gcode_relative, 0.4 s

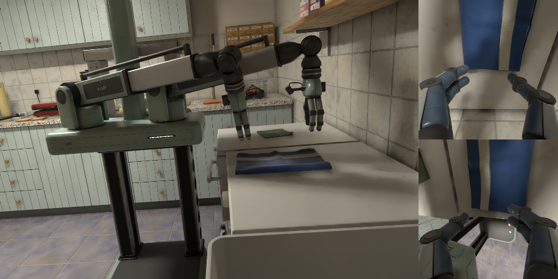R 239 450 991, -38 14 -91, 92 -1 -39, 70, tips 0 -44 145, 12 43 147, -12 43 146. L 233 675 987, 0 0 -100, -100 4 0, 68, tips 0 43 146, 12 -42 147, -12 -42 147. Camera 1172 389 1194, -97 -6 -24, -4 100 -9

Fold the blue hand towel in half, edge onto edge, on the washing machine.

T1 G91 G1 X14.7 Y-0.8 Z6.5 A-1.1 B-3.6 C0.1 S79.0
T2 G91 G1 X14.9 Y-1.5 Z7.9 A0.0 B0.0 C0.0 S79.1
